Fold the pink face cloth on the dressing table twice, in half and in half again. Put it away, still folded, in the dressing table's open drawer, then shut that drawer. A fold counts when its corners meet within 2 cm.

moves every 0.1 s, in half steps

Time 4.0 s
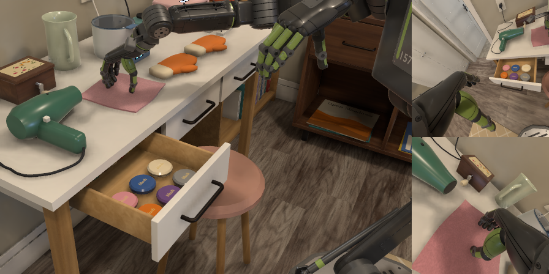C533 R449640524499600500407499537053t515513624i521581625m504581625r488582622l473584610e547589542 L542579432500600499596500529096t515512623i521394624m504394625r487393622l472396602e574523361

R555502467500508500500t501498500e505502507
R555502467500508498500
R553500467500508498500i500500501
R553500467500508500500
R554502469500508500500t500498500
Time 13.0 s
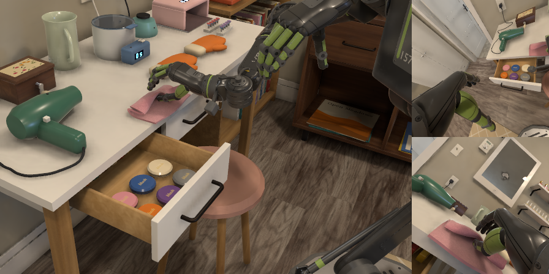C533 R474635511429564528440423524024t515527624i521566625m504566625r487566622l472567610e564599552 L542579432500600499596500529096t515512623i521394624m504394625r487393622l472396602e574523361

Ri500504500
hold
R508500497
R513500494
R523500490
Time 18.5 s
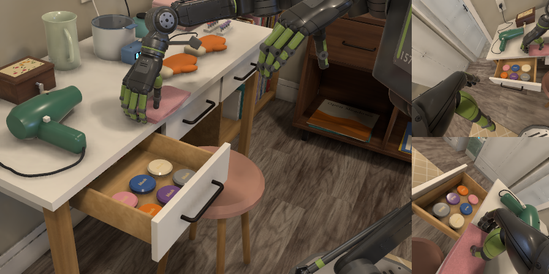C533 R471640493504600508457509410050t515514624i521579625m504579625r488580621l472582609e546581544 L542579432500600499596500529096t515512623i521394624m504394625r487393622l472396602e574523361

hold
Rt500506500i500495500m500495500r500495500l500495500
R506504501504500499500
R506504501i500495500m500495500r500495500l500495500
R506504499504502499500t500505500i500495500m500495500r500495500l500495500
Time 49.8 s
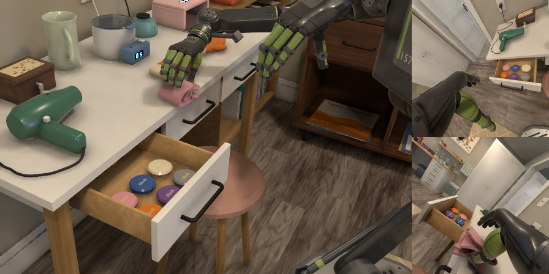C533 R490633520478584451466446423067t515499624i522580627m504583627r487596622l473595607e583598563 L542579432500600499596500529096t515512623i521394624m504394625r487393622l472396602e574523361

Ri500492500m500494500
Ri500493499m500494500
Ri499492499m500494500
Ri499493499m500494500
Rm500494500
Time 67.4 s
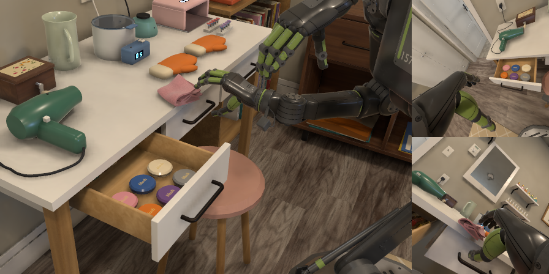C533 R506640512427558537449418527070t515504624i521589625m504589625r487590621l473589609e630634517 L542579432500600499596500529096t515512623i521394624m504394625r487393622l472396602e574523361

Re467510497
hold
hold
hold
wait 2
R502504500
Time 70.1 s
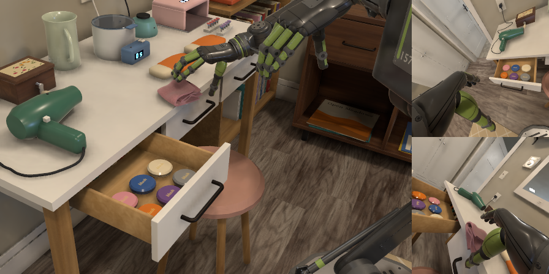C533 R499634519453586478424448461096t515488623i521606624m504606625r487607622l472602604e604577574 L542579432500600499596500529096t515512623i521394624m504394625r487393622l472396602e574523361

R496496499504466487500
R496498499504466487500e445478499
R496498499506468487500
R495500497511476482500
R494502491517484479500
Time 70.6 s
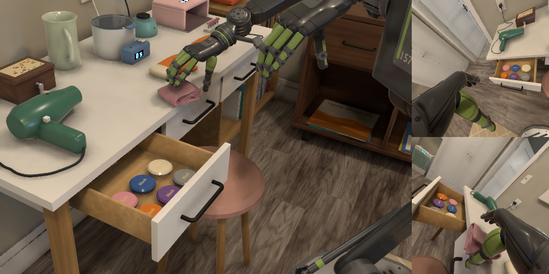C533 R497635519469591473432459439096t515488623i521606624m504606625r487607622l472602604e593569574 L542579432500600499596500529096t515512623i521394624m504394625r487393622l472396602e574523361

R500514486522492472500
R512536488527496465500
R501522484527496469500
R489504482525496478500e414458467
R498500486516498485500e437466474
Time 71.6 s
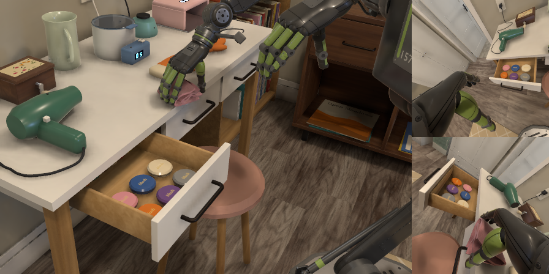C533 R494641517497600496430495429096t515488623i521606624m504606625r487607622l472602604e574560569 L542579432500600499596500529096t515512623i521394624m504394625r487393622l472396602e574523361

Rt501502501
hold
hold
Rt500499500
hold
hold
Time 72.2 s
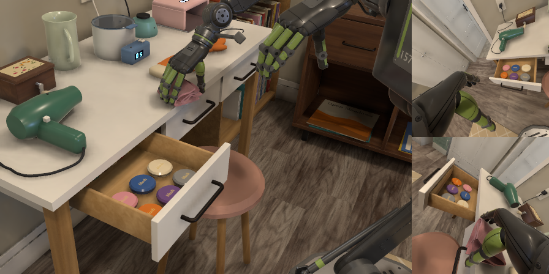C533 R494641517497600496430494429096t516489624i521606624m504606625r487607622l472602603e574560569 L542579432500600499596500529096t515512623i521394624m504394625r487393622l472396602e574523361

Rt500501500
Rt501503501
Rt501504501
Rt501504501
Rt500502500
Rt500503500
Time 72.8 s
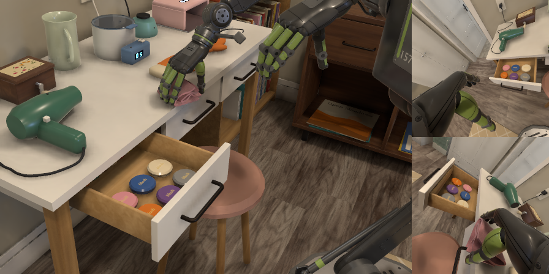C533 R494641517497600496430495429096t517494624i521606624m504606625r487607622l472602603e574560569 L542579432500600499596500529096t515512623i521394624m504394625r487393622l472396602e574523361

Rt498501500i500495501m500495500r500495500l500497502
Rt498501500
Ri500495501m500495500
Ri500500499m500496500r500497500
hold
hold
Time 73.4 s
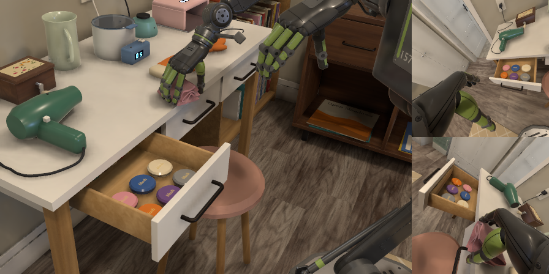C533 R494641517497600496430494429087t515495624i521596627m504599625r487600622l472599605e574560569 L542579432500600499596500529096t515512623i521394624m504394625r487393622l472396602e574523361

Rl500501499
Ri500504498
Rt500502500i500508498m500499500r500496500l500503499
Rt500507501i500505499m500498500l500497502
Rt500511502i500501500m500497501l500498501
Rt500511501m500496500r500498500l500502499
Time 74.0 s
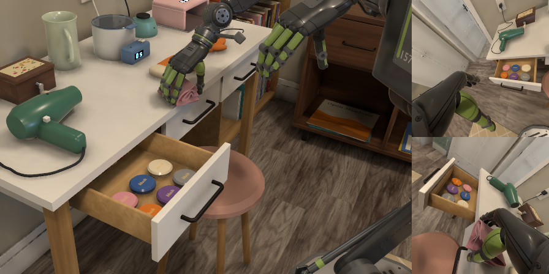C533 R494641517497600496430494429086t515499625i521601626m504598625r487597622l472600605e574560569 L542579432500600499596500529096t515512623i521394624m504394625r487393622l472396602e574523361

Rt500505500i500498500m500498500l500499500
Rt500499500i500501500l500499501
Rt500497499i500501499m500499500r500497500l500501499
Rl500502499
Rt500498499l500504498
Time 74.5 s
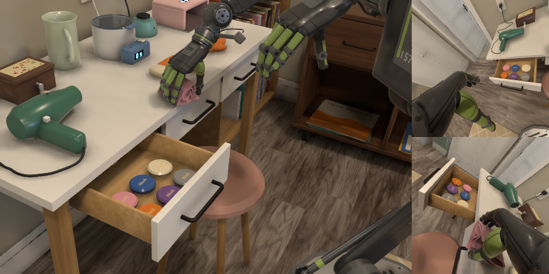C533 R494641517497600496430494429078t515504625i521598626m504595625r487594622l472599605e574560569 L542579432500600499596500529096t515512623i521394624m504394625r487393622l472396602e574523361

Rm500499500r500498500l500493503
R512496496500500502500t500501500i500499500m500498500r500498500l500504498
R516492499495500507500t500507501i500496501m500497500l500504498
R519488503488500512500t500511501i500494501m500496500r500498500l500495502
R525486506480500517500t500510500i500494501l500501500
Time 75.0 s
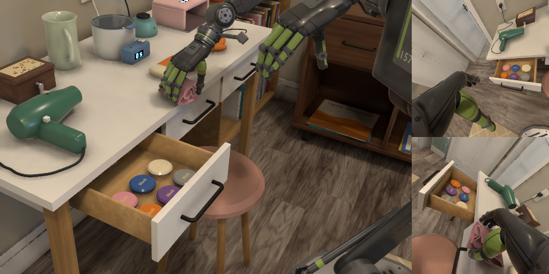C533 R494640518491599491430488429070t515508625i521595626m504592625r487591622l472601604e578563570 L542579432500600499596500529096t515512623i521394624m504394625r487393622l472396602e574523361

R528484508477500522500i500496500m500497500l500501499e542528511
R526484510478506526500t500505499i500497500m500496500r500497500l500502499e552544510
R528488510480510526500i500496499m500495500r500495500e558556507
R529488505481516523500t500501499r500494500l500498501e561562500
R531492505483522521500m500496500r500494500e564570494
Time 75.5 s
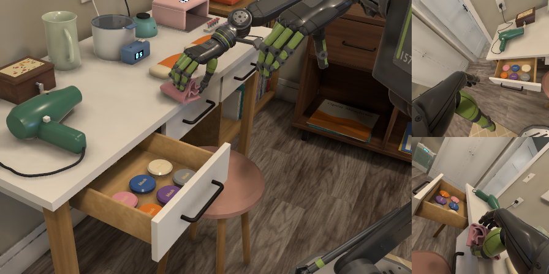C533 R497637521471592475432461438056t515516625i521588626m504586625r487587622l472598606e597575574 L542579432500600499596500529096t515512623i521394624m504394625r487393622l472396602e574523361

R527492504485526521500i500499500m500496500r500495500l500499501e563574486
R525494502485526521500t500499500r500496500e558572481
R522496499489528520500r500497500e547564478
R522500497493530517500t500488501i500503500m500508500r500510500l500496502
R521502493494530515500t500488500
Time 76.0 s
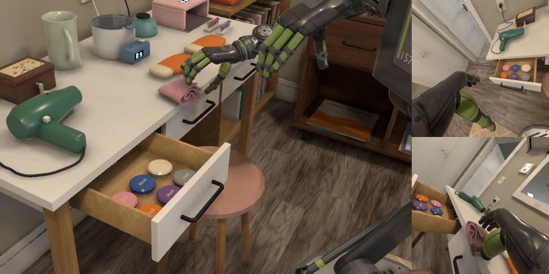C533 R503635522446580475428440464057t515513624i521587626m504583625r487582622l472596607e615588570 L542579432500600499596500529096t515512623i521394624m504394625r487393622l472396602e574523361

R515502494497520509500i500503499
hold
hold
R507500495500508502500
R511500492499516506500
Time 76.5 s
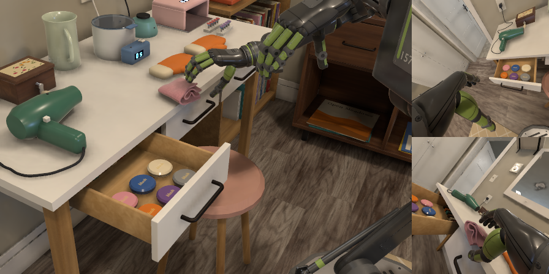C533 R504635521440577480427437474072t515503624i521590625m504590625r487591622l472592608e617589569 L542579432500600499596500529096t515512623i521394624m504394625r487393622l472396602e574523361

R514502488500524510500
R518504485498532512500
R520506485498534514500
R518506485500534514500 L504502497
R516508485500534512500
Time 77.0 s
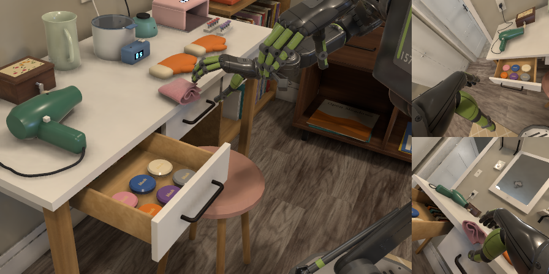C533 R507636519429570498430429495072t515503624i521590625m504590625r487591622l472592608e621599564 L542579432500600499596500529096t515512623i521394624m504394625r487393622l472396602e574523361

R516508483498534512500e502574451
R513508482500532512500e501578441
R509508480500532510500
R501508480502534510500
R497508478504534510500
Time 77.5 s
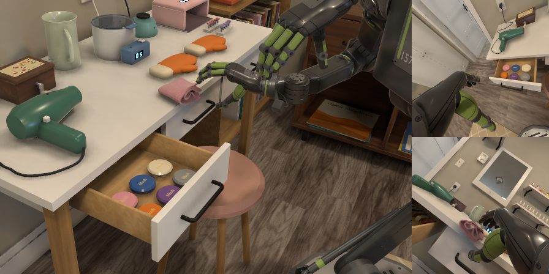C533 R509637516424562521440422517072t515503624i521590625m504590625r487591622l472592608e624620547 L542579432500600499596500529096t515512623i521394624m504394625r487393622l472396602e574523361

R494508475504534510500
R492508477503532508500
R495504485503520504500
hold
hold
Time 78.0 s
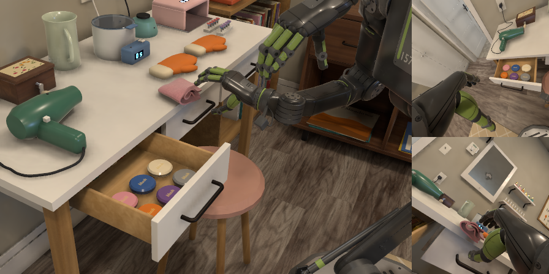C533 R507638512428558539449418527072t515503624i521590625m504590625r487591622l472592608e620631531 L542579432500600499596500529096t515512623i521394624m504394625r487393622l472396602e574523361

hold
hold
R502502498500500502500
R500502500
R497502507
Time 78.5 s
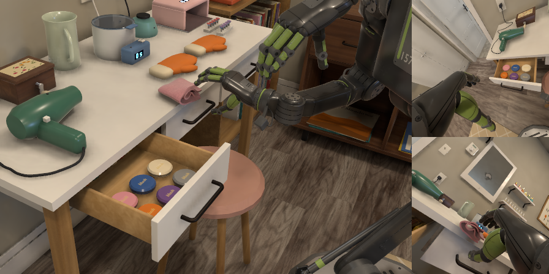C533 R507638513428557539450418527072t515503624i521590625m504590625r487591622l472592608e620631531 L542579432500600499596500529096t515512623i521394624m504394625r487393622l472396602e574523361

R492502515
R487504520
R483504521
R480502517
R478500516
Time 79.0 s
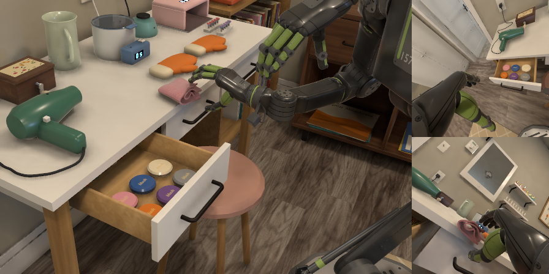C533 R502639518427557539450418527072t515503624i521590625m504590625r487591622l472592608e617630534 L542579432500600499596500529096t515512623i521394624m504394625r487393622l472396602e574523361

R478502514
R480502511
R480500511
R483500509
hold
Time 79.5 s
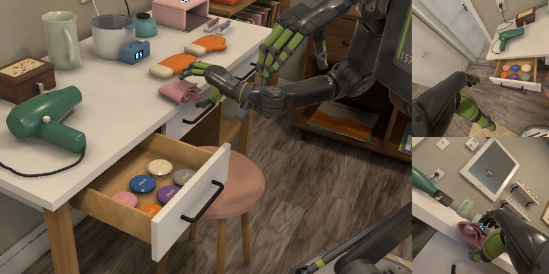C533 R496639521428557539450418527072t515503624i521590625m504590625r487591622l472592608e612630535 L542579432500600499596500529096t515512623i521394624m504394625r487393622l472396602e574523361

hold
hold
hold
Rt500507500i500494500m500495500r500496500l500494501
Rl500493501
R502504498t500507500i500494500m500495500r500496500l500494501
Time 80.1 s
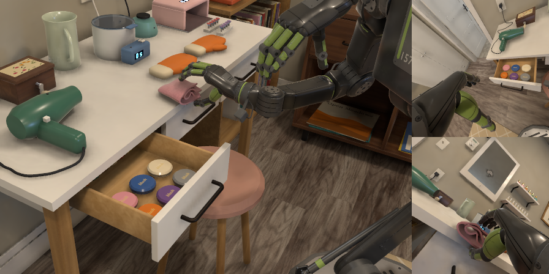C533 R496639521428557539450418527063t515508624i521586625m504587625r488588622l473587609e612630535 L542579432500600499596500529096t515512623i521394624m504394625r487393622l472396602e574523361

Rt500506500i500494500m500495500r500495500l500495500
Ri500495500m500495500r500495500l500496500
Rt500504500i500495500m500495500r500495500l500496500
Rt500504500i500495500m500495500r500495500l500496500
Rt500504500i500495500m500495500r500495500l500496500
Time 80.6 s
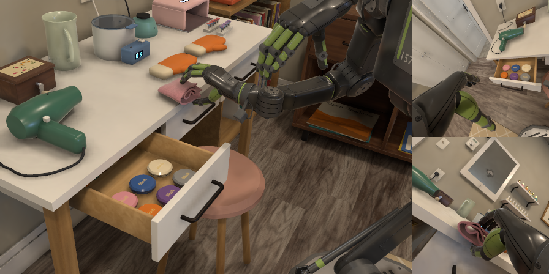C533 R496639521428557539450418527047t515515624i521577625m504579625r488580622l473579609e612631535 L542579432500600499596500529096t515512623i521394624m504394625r487393622l472396602e574523361

Ri500495500m500495500r500495500l500496500
Rt500504500i500496500m500495500r500495500l500496500
Ri500496500m500495500r500495500l500496500
Rt500504500i500496500m500495500r500495500l500496500
Rt500503500i500496500m500495500r500494500l500496500
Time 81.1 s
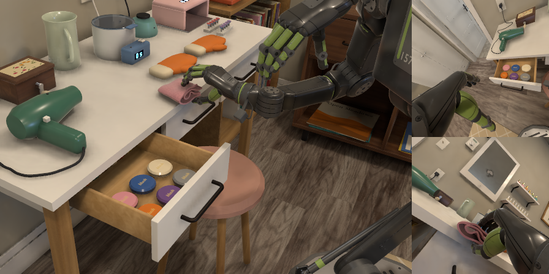C533 R496639521428557539450418527035t515520624i521571625m504571625r488573622l472573609e612631535 L542579432500600499596500529096t515512623i521394624m504394625r487393622l472396602e574523361

Rt500504500i500496500m500495500r500495500l500495500
Rt500504500i500496500m500495500r500494500l500495500
Rt500504500i500496500m500495500r500494500l500495500
Rt500504500i500496500m500495500r500494500l500495500
Rt499504500i500496500m499495500r500494500l500494500
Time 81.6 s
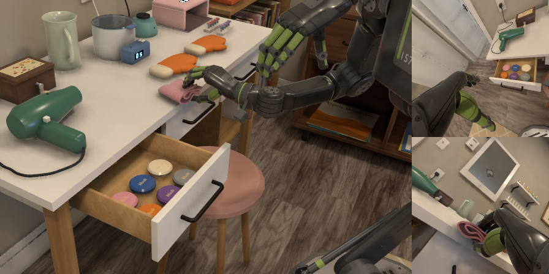C533 R496639521428557539450418527024t516525624i521565625m505564626r488564622l472566609e612631535 L542579432500600499596500529096t515512623i521394624m504394625r487393622l472396602e574523361

Rt499504500i500496500m499494500r500494500l500494500
Rt500504500i500496500m500494500r500494500l500494500
Rt500505500i500496500m500494499r500494500l500494500
Rt500505500i501495500m500493499r500494500l500494500
Rt500505500i500495500m500493499r500494500l500494500
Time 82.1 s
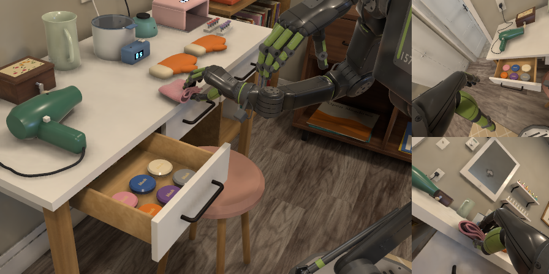C533 R496639521428557539450418527013t515530625i521559626m504556626r487554622l472556610e612631535 L542579432500600499596500529096t515512623i521394624m504394625r487393622l472396602e574523361

Rt500506500i500494500r500494499l501494500
Ri500494500m500493499r500494499l501494500
Rt500503499i500493499m500492499r500495499
Ri500491499
R504502499i500491498m501497498
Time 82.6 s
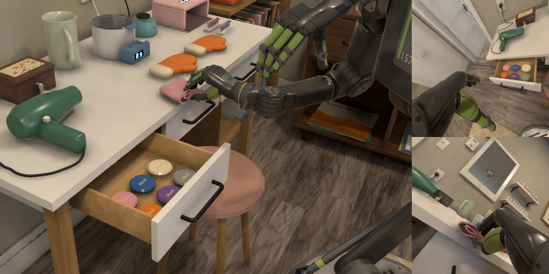C533 R496639521427557539450418527011t514527626i521555626m503552627r487549622l473549610e612630535 L542579432500600499596500529096t515512623i521394624m504394625r487393622l472396602e574523361

Ri500492498m501498498
Rt501512498i499496499m501495498
Rt501517497i499494498m501493498
Rt502520495i499492497m501492497
Rt502520495
Ri499490496
R502504498
R502506498
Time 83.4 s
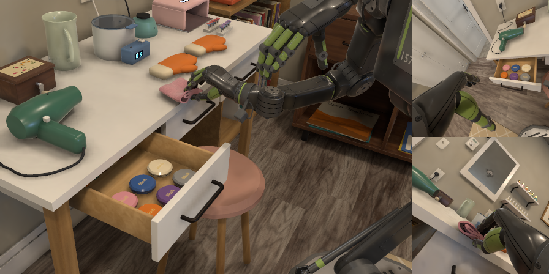C533 R496639521428557539450418527008t515529626i522553626m504551627r487548622l473549610e612630535 L542579432500600499596500529096t515512623i521394624m504394625r487393622l472396602e574523361

hold
R504506497
hold
R502508498
R502508498
hold
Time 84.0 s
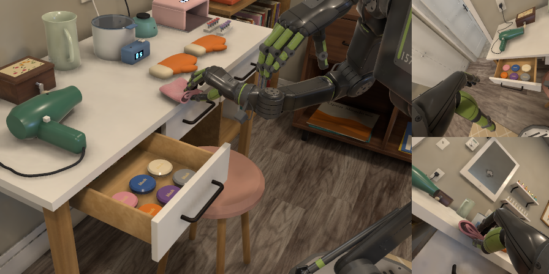C533 R496639521427557539450418527008t515529626i522554626m504552627r487549622l473549610e612631535 L542579432500600499596500529096t515512623i521394624m504394625r487393622l472396602e574523361

R502508498
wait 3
R505494495500496498500
R509476491500490498500
R509458480500484500500t501519495
R509448466498478500500
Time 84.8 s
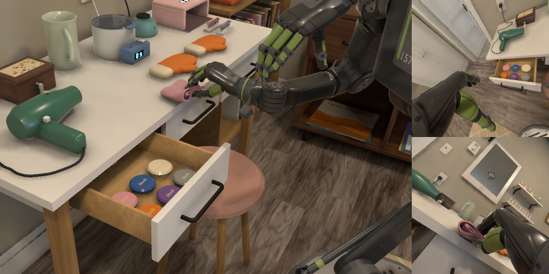C533 R497635519425557534448418523008t515530626i522553626m504552628r487549622l473549610e613628538 L542579432500600499596500529096t515512623i521394624m504394625r487393622l472396602e574523361

R505460444500472498500
R496474424500466498500
R490482410500462498500
R489484407499462496500
R491488408499462496500
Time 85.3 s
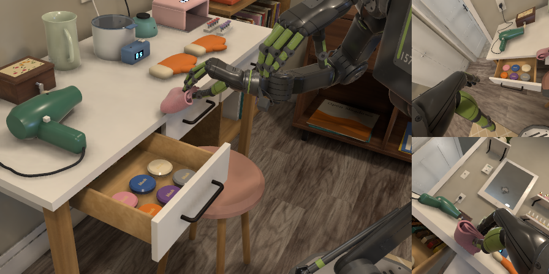C533 R495627499420560510441420507008t516530626i522553626m504552628r487549622l473549610e607625543 L542579432500600499596500529096t515512623i521394624m504394625r487393622l472396602e574523361

R489490409499462496500
R481496408499462496500
R473504409500462498500
R463516411500462498500
R458524412500460498500m500492496
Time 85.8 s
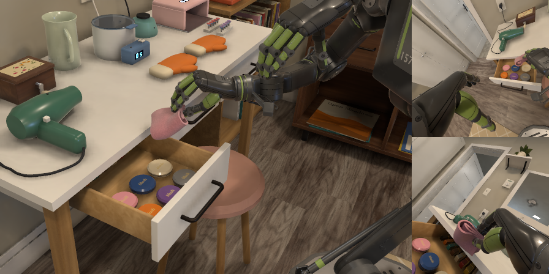C533 R489628473424562483440422485008t517530626i522553626m504551627r487548622l473549610e592624543 L542579432500600499596500529096t515512623i521394624m504394625r487393622l472396602e574523361

R454526412500460498500
R454528412499462496500e420494468
R454528412499462496500e421492460
R458532418502464498500e421486460
R472546442503474495500e440488467
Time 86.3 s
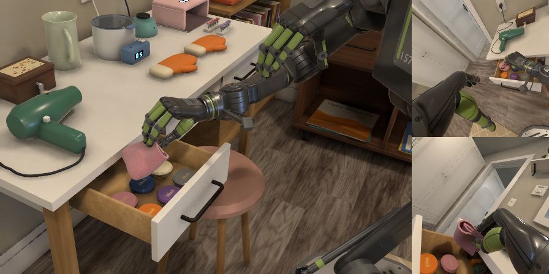C533 R477635449435564458447423465007t517530626i522553626m504551627r487548621l473549610e573622535 L542579432500600499596500529096t515512623i521394624m504394625r487393622l472396602e574523361

R487564468505486491500e467498471
R499568492506494489500e485502480
R508566509510498486500e489498494
R509556519512500486500e480480511
R510548525512500484500e465462524
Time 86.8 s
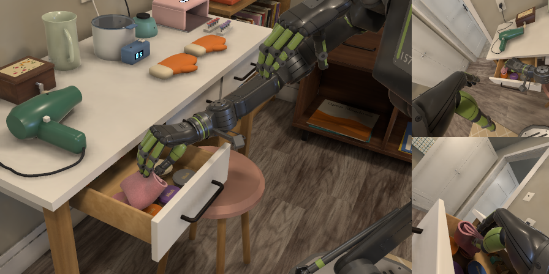C533 R476652447446573459442432456007t517529626i522553626m504550627r487547621l473549610e568621533 L542579432500600499596500529096t515512623i521394624m504394625r487393622l472396602e574523361

R508538527514500484500e456448527
R506534527513500482500e451444524
R506528527513500482500e449440520
R506524525514500484500e454442514
R505512515511500490500
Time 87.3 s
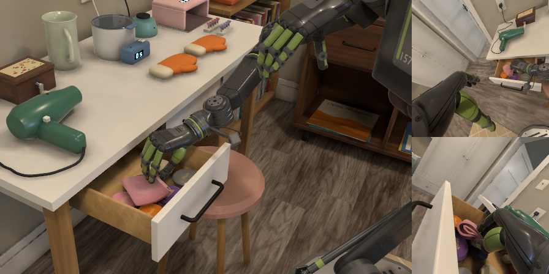C533 R478662455458585468432448449007t517529626i522552626m504550626r487547621l473549610e557606540 L542579432500600499596500529096t515512623i521394624m504394625r487393622l472396602e574523361

R503504506
hold
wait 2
Ri499492497
Rt499513496i499498499m500501499r499506501l499505500
Rt498502498i499511500m500511499r499515501l498514501
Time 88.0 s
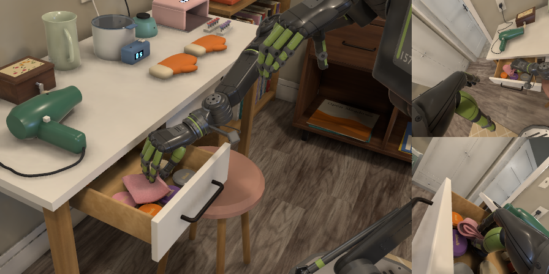C533 R478662456459586470431450448008t517529626i521553626m504551626r487550622l472551610e556604540 L542579432500600499596500529096t515512623i521394624m504394625r487393622l472396602e574523361

Rt498494498i499519500m500524501r500525502l498524501
Rt498492499i500517500m501520500r500516500l500518500
Rt498491499i500514499m501516499r501509499l501509499
Rt499496500i500505500m500504499r501504499l502505499
Rt500499500i500501499m500500499l501504499
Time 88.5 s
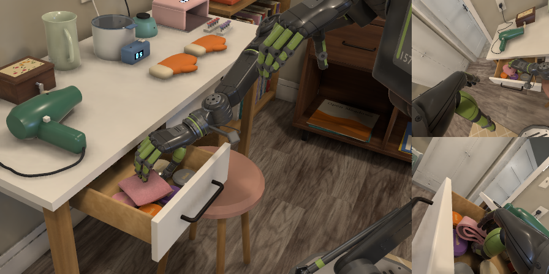C533 R478662456460587470431450448039t515520624i521574626m504574625r487571622l472573610e556604540 L542579432500600499596500529096t515512623i521394624m504394625r487393622l472396602e574523361

Rm500498500
R506496501501500496500i500499500
R511494504505500493500
R515490506509500491500e466448505
R517490505510498488500e449424498
